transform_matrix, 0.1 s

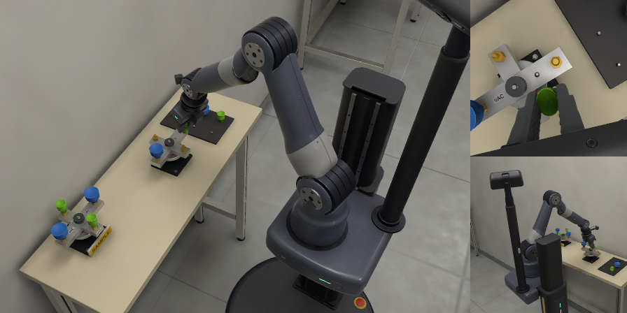R -25 -506 996, -6 -34 -94, -99 16 1, 21. Base. Camera 801 222 2062, -56 -37 -74, -55 84 0
matrix: -0.146 -0.988 -0.059 -0.025 -0.928 0.157 -0.338 -0.506 0.343 0.005 -0.939 0.996; gripper: 0.021
base: 0.000 0.000 0.000

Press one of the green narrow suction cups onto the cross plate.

matrix: -0.108 -0.994 -0.037 0.005 -0.935 0.114 -0.335 -0.490 0.337 -0.002 -0.941 0.995; gripper: 0.017
